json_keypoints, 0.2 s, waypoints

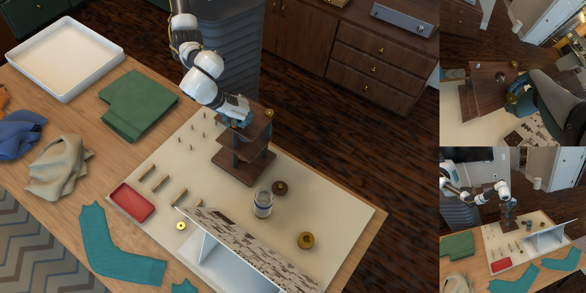R 594 -303 288, 0 0 -100, 41 91 0, 23, tips 16 26 125, 24 64 126, 6 64 126, -10 40 66, -21 39 59. Base. Camera 1193 -683 1199, -50 27 -83, 51 86 -3
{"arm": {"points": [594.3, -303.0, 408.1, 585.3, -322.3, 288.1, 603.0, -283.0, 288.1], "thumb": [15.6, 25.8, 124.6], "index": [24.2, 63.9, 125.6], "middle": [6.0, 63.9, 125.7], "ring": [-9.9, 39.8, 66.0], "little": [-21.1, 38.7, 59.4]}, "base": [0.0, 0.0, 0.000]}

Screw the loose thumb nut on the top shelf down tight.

{"arm": {"points": [593.4, -304.0, 408.2, 585.2, -313.2, 288.2, 601.1, -294.0, 288.2], "thumb": [17.6, 54.8, 113.6], "index": [22.2, 51.9, 120.6], "middle": [6.0, 52.9, 119.7], "ring": [-9.9, 39.8, 63.0], "little": [-20.2, 38.7, 56.4]}, "base": [-0.1, 0.0, 0.000]}
